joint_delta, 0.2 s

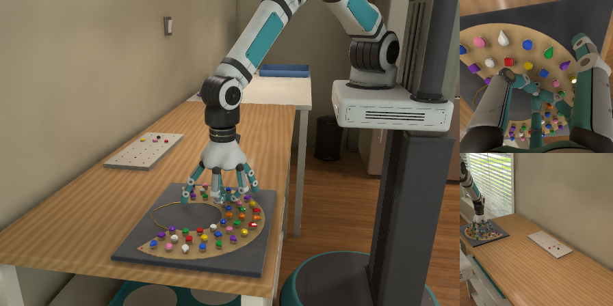R joints -51 46 90 1 44 -69, 431 459 35, -1 0 -100, -49 87 0, 10, tips 0 -12 132, 89 -29 145, 7 11 132, -8 11 132, -89 -29 145. Torso joints 672. Base. Camera 260 1251 444, 18 -92 -34, -98 -19 -1

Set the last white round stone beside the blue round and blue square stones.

R500509500500491500490t500503498i500500500m498499499r502498498l500500500 B500500500
